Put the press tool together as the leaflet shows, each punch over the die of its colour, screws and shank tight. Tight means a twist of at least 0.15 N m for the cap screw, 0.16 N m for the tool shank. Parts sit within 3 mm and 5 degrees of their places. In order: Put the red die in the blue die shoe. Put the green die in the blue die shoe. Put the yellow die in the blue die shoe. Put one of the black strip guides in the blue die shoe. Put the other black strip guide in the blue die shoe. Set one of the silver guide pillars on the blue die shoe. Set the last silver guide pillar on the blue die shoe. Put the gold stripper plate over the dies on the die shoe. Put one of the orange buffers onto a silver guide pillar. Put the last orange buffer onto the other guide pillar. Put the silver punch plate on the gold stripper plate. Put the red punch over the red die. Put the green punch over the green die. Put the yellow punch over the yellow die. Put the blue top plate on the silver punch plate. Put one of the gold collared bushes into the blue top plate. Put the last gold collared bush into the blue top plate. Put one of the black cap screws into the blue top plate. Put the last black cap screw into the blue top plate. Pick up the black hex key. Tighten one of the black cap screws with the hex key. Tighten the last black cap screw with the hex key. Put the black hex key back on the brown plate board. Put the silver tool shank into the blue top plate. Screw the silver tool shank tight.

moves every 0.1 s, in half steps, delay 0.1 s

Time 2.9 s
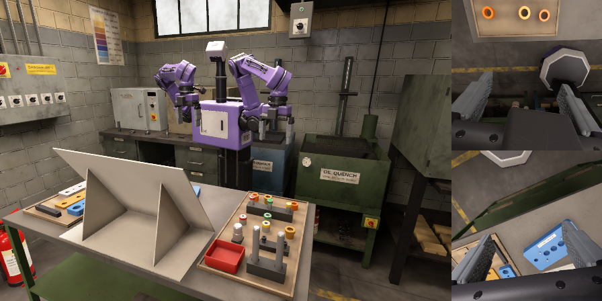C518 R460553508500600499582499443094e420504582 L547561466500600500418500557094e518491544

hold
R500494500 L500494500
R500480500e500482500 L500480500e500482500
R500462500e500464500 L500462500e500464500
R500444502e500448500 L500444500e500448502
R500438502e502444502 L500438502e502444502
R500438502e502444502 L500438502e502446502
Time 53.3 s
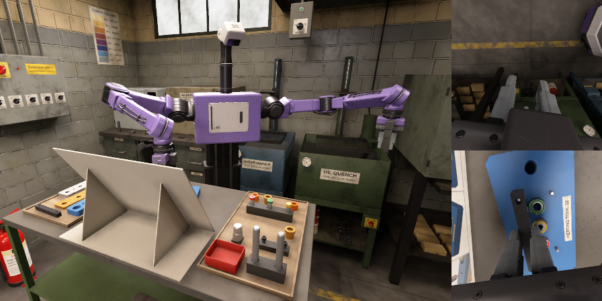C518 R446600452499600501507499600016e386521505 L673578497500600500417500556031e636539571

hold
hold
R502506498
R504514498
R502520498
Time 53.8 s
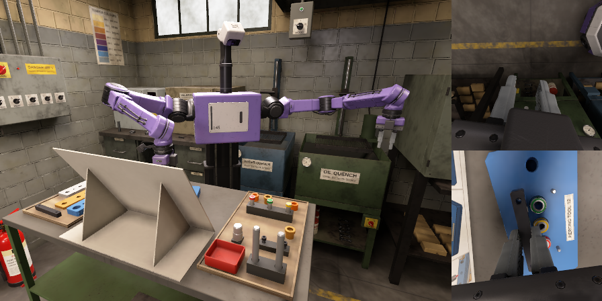C518 R446600452500600500507500600016e386521505 L673578497500600500417500556031e636539571

R502522500
R500522500498500500500
R500524502
R500518500
hold
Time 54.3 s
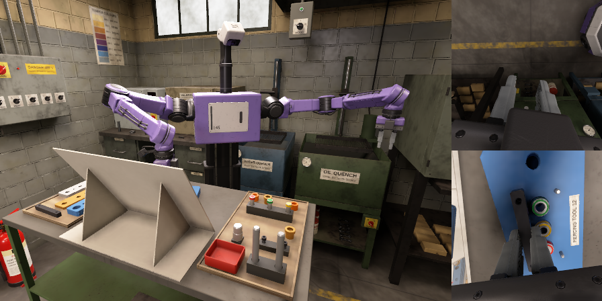C518 R446605452500600500507500600016e387523504 L673578497500600500417500557031e636539571

hold
hold
R500504500500500500510
R500504500500500500507
hold
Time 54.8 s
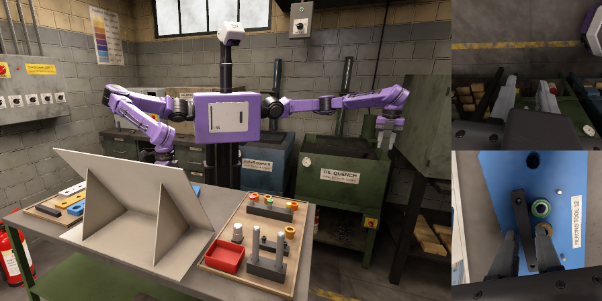C518 R446606452500600500507500600025e387523503 L673578497500600500417500557031e636539571

hold
R496492500
R492476502
R472464501
R442460502
R408466503500504500500
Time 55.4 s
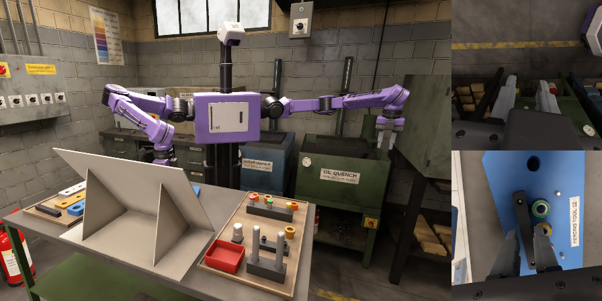C518 R445603452500600500507500600023e385523505 L673578497500600500417500556031e636539571

R386474502500508500500
R374482500502512500500
R370488497502516500500
R368492491502516502503
R370494487502518502500
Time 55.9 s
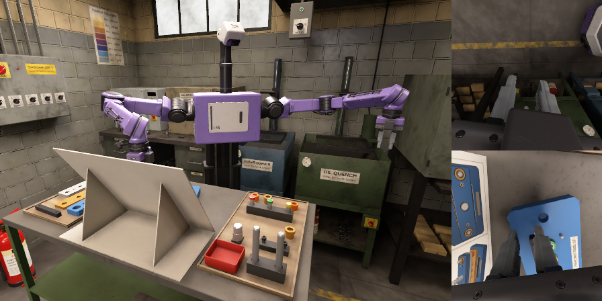C518 R422598451501600499513500599023e375532520 L673578497500600500417500557031e636539571

R369496481502516502500
R369498477500518502500
R369500473500518502500
R369502469500518502500
R371504463500516502500
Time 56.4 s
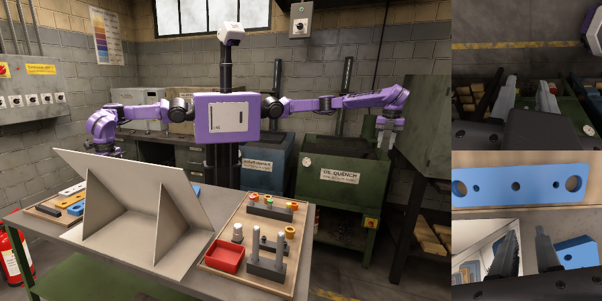C518 R395597447501600500525500597026e371544528 L673578497500600500417500556031e636539571

R371506459500516504500
R373508456500516504500e516444457
R376512452500516502500e524444441
R382516448500514502500
R390522448500510502500
